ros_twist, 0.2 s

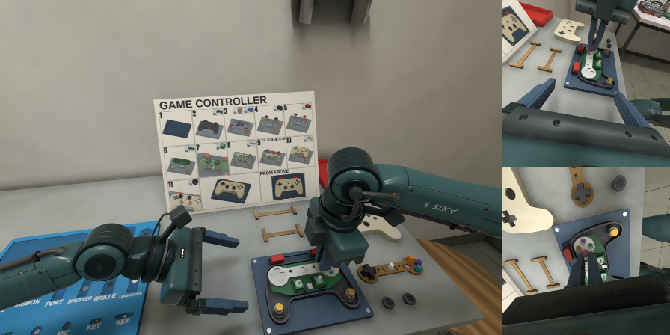R 362 -139 53, 0 0 -100, -98 -18 0, 7. L 337 29 63, 14 -85 -50, -99 -16 0, 110. Base. Head 0 36. Camera 117 0 449, 81 0 -58, 0 -100 0

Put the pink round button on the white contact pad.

right_twist: {linear: {x: 0.002, y: -0.001, z: -0.007}, angular: {x: 0.00, y: 0.00, z: 0.00}}
right_gripper: {position: 0.006}
left_twist: {linear: {x: 0.000, y: 0.000, z: 0.000}, angular: {x: 0.00, y: 0.00, z: 0.00}}
left_gripper: {position: 0.110}
cmd_vel: {linear: {x: 0.000, y: 0.000}, angular: {z: 0.00}}
head: {pan: 0.00, tilt: 0.00}
